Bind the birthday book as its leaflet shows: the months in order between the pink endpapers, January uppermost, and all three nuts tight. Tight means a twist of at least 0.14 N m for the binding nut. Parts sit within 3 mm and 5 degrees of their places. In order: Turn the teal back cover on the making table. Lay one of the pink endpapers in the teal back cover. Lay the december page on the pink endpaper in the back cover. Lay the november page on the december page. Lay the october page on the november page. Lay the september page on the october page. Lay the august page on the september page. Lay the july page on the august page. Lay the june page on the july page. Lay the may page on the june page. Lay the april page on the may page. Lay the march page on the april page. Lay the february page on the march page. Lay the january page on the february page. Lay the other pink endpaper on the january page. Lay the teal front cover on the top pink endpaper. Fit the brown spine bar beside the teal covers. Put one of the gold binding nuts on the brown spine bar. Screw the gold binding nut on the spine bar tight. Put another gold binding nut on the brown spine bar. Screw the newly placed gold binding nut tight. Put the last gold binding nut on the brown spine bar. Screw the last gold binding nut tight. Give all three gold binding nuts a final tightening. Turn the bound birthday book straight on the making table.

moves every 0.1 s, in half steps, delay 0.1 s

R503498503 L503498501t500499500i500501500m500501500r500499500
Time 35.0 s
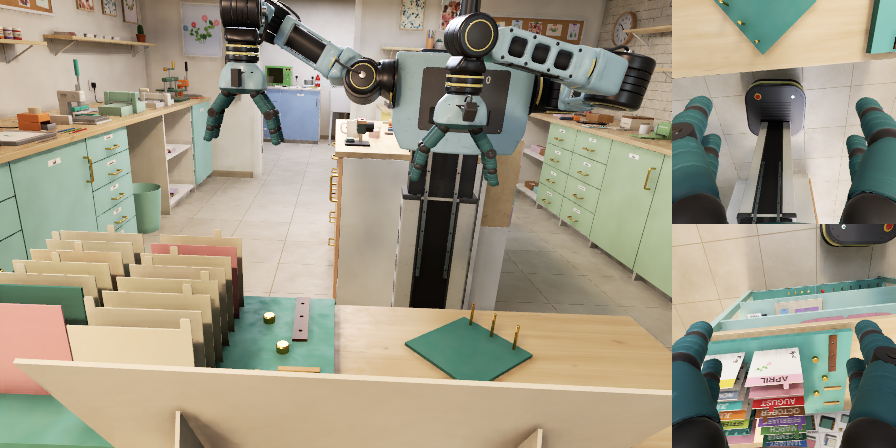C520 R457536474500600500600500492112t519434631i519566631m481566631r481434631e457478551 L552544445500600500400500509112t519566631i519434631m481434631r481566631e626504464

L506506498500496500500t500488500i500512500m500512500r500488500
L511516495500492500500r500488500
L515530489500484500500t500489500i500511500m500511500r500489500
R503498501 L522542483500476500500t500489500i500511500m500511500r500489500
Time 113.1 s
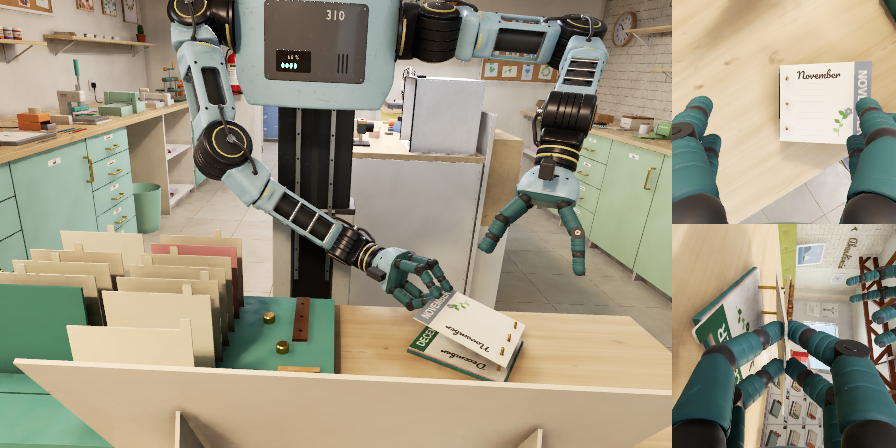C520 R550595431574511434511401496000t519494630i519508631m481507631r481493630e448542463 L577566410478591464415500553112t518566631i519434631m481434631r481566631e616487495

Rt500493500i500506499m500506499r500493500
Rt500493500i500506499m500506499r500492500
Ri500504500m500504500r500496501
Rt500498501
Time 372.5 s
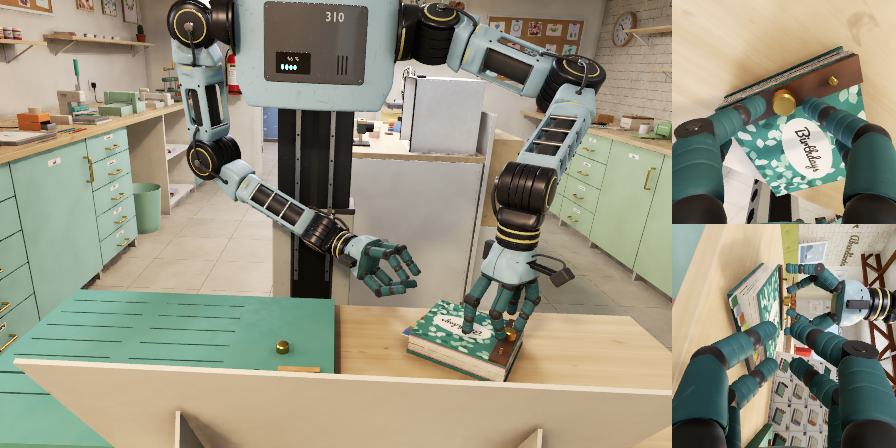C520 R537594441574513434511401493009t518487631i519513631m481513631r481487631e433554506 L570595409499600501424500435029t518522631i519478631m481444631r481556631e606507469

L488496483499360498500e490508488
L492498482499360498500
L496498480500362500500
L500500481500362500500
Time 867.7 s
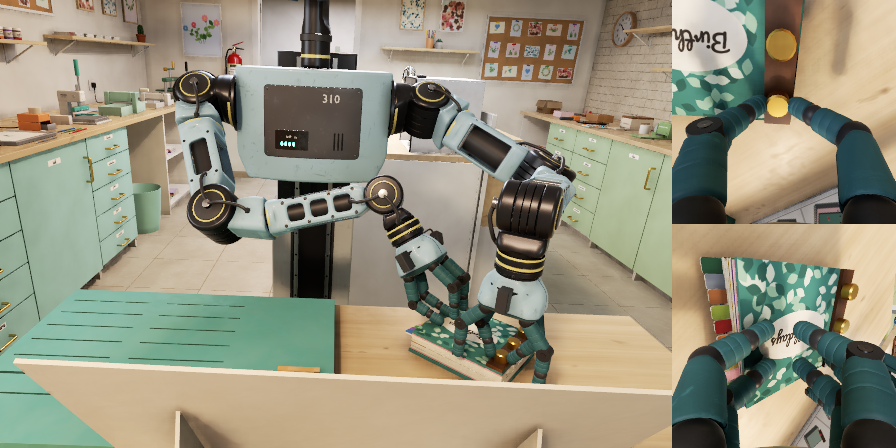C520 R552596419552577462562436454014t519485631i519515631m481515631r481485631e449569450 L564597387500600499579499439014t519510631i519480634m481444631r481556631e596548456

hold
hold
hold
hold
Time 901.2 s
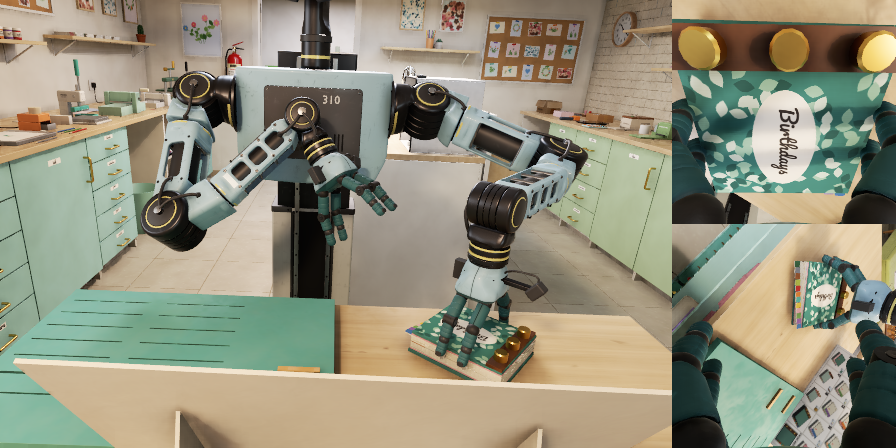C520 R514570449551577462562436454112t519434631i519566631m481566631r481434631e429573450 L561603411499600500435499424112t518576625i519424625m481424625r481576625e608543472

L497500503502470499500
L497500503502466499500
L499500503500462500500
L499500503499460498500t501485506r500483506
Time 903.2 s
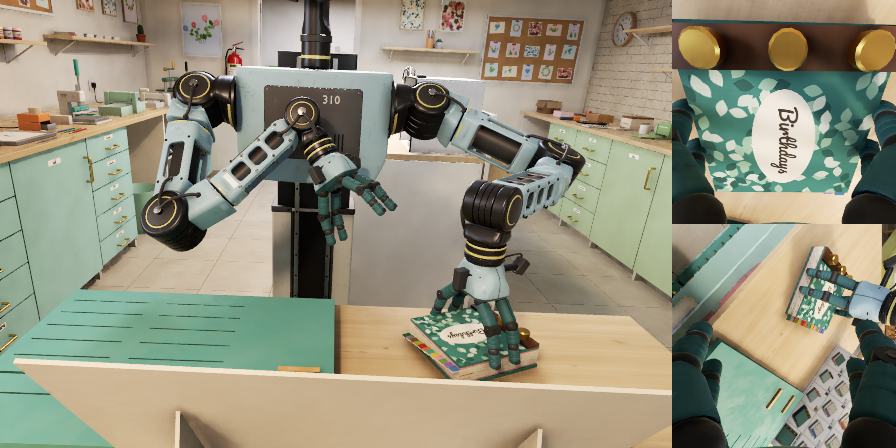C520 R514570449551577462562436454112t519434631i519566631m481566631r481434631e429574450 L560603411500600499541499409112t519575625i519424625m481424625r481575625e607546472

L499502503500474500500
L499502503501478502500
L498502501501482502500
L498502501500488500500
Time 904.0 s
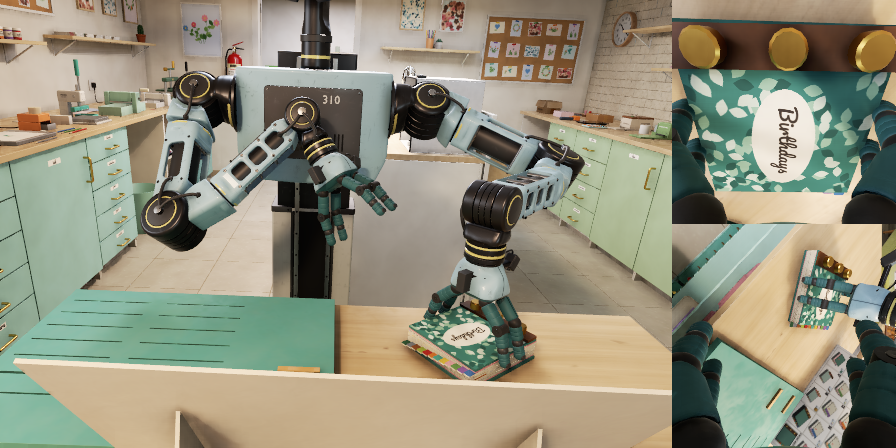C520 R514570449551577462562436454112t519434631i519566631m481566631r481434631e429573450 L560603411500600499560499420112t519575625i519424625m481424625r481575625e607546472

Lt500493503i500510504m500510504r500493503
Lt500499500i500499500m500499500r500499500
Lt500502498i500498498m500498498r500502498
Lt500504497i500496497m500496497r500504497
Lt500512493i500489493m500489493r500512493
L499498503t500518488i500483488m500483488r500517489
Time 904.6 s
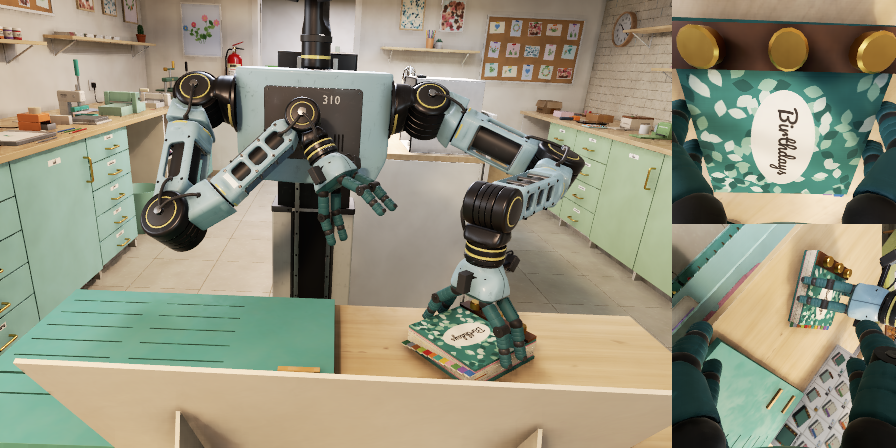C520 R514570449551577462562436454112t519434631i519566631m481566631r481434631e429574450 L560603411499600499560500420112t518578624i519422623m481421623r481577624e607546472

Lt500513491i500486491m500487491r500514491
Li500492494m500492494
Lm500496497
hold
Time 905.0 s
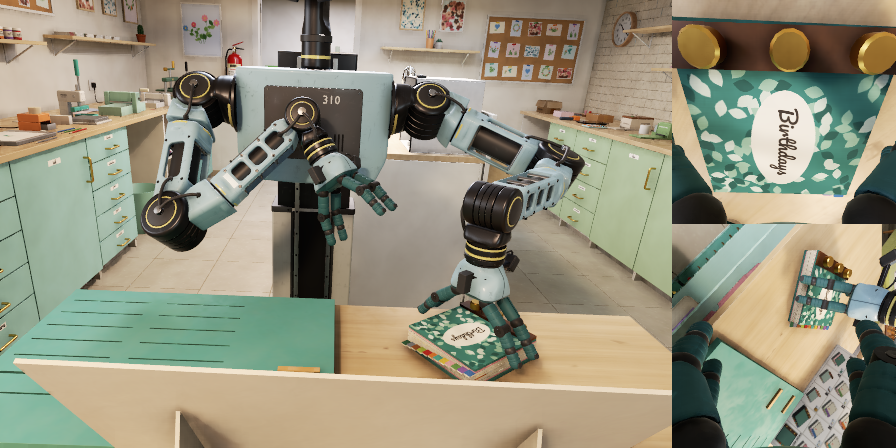C520 R514570449551577462562436454112t519434631i519566631m481566631r481434631e429574450 L560603411499600499561500420112t518594613i519406613m481408615r481592615e607546472

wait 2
L499494503
L499488503
L499476503
L501464502
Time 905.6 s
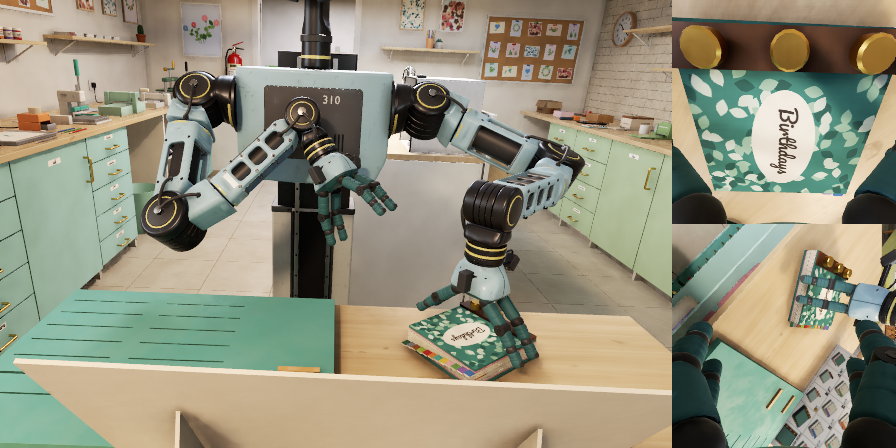C520 R514570449551577462562436454112t519434631i519566631m481566631r481434631e429574450 L560603411499600499561500420112t518594613i519406613m481405613r481593614e607546472

L501450502
L503434503
L509422508
L522414516
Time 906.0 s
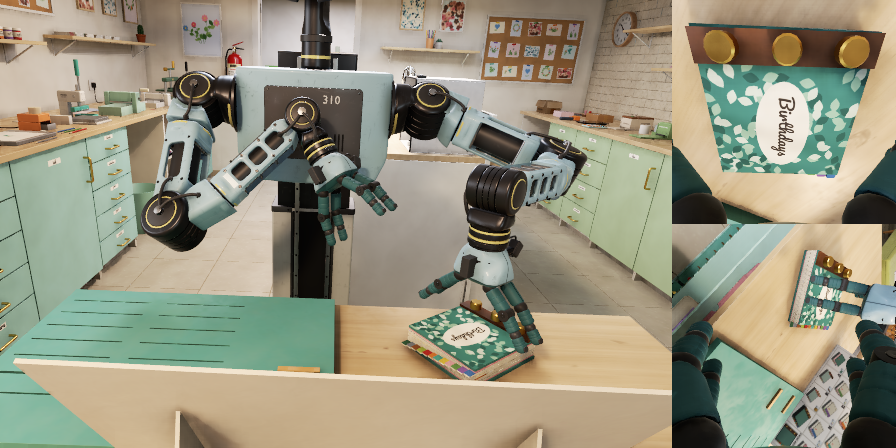C520 R514570449551577462562436454112t519434631i519566631m481566631r481434631e429574450 L561596411499600499561499421112t518594613i519406613m481405613r481593614e608544472

L537416524
L552424532
L561430535
L568436537
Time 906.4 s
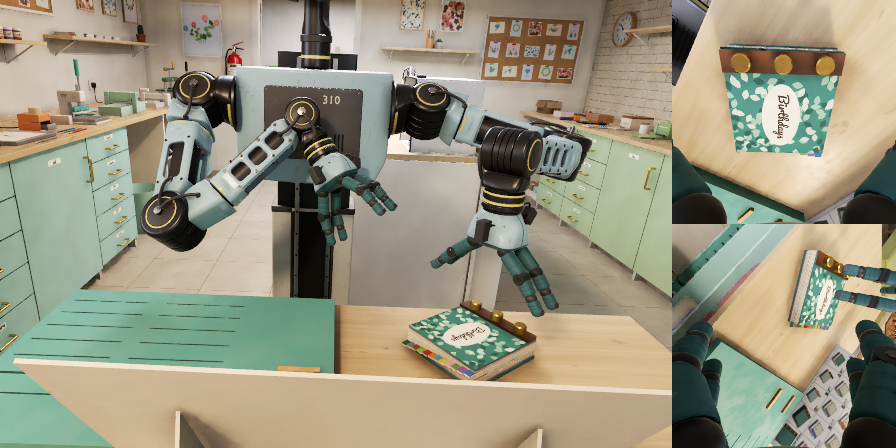C520 R514570449551577462562436454112t519434631i519566631m481566631r481434631e429574450 L566582415499600499561499421112t518594613i519406613m481406613r481593614e611537476

L571438539
L567442540
L562448537
L552454532
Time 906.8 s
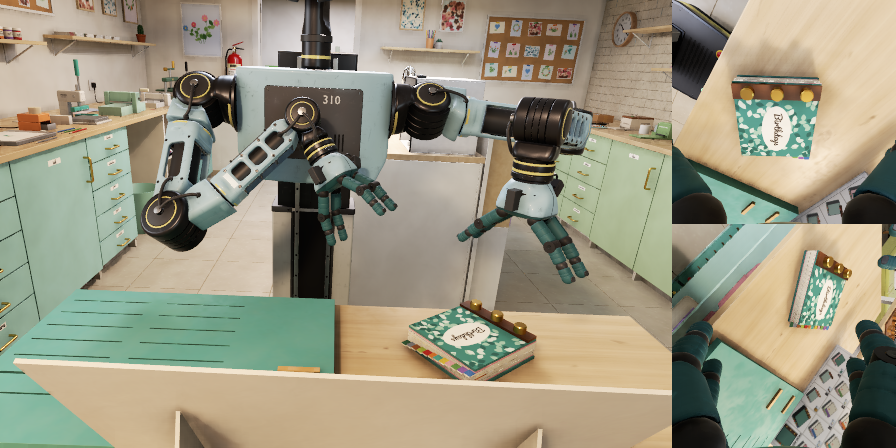C520 R514570449551577462562436454112t519434631i519566631m481566631r481434631e429574450 L578572421499600499561499420112t518594613i519406613m481406613r481593614e615527487

L542460527
L534468521
L524476516
hold
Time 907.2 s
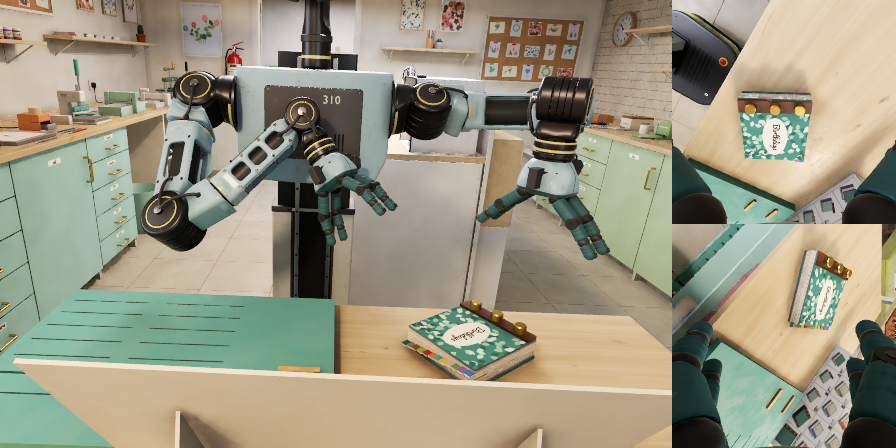C520 R514570449551577462562436454112t519434631i519566631m481566631r481434631e428574450 L585566425499600499561499420112t518594613i519406613m481406613r481593614e616520495

hold
hold
hold
hold
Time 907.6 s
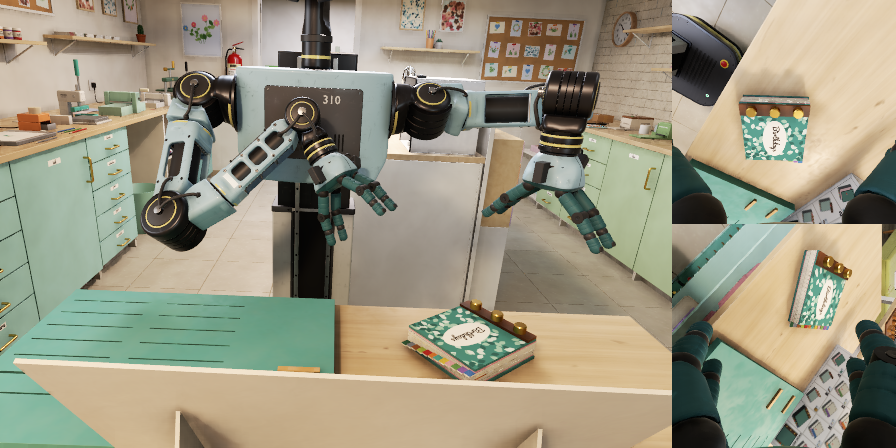C520 R514570449551577462562436454112t519434631i519566631m481566631r481434631e428574450 L587564426499600499561500420112t518594613i519406613m481406613r481593614e616518497

hold
hold
hold
hold
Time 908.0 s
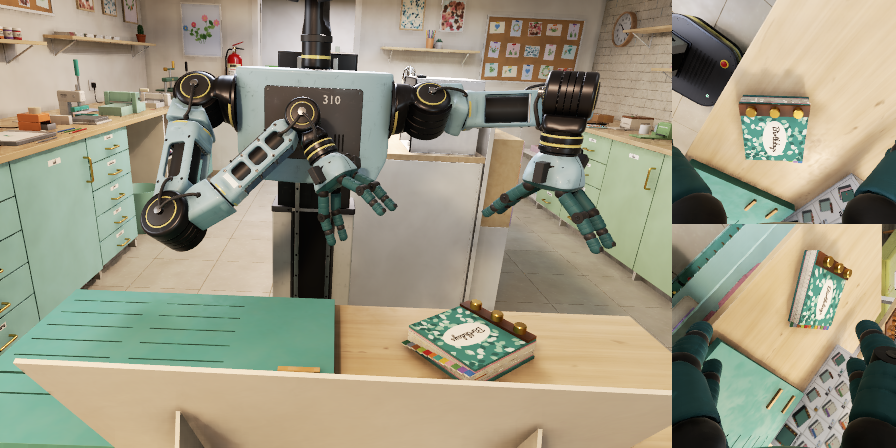C520 R514570449551577462562436454112t519434631i519566631m481566631r481434631e429574450 L587564426499600499561500420112t518594613i519406613m481406613r481593614e616518497

hold
hold
hold
hold
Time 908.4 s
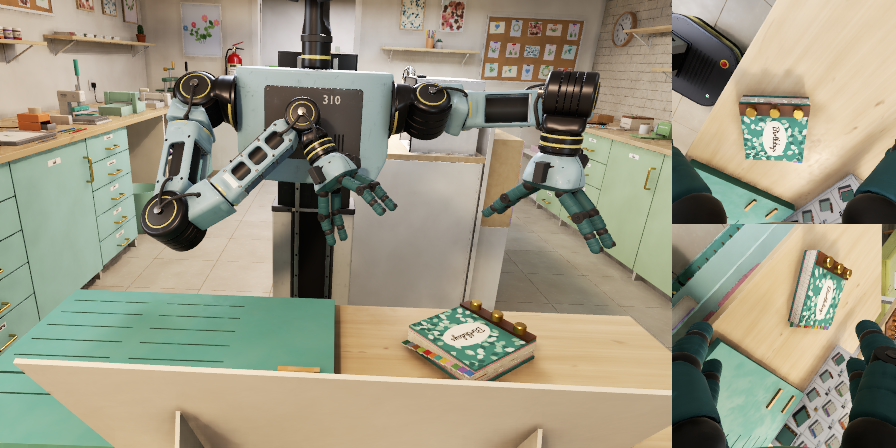C520 R514570449551577462562436454112t519434631i519566631m481566631r481434631e429574450 L587564426499600499561500420112t518594613i519406613m481406613r481593614e616518497

done
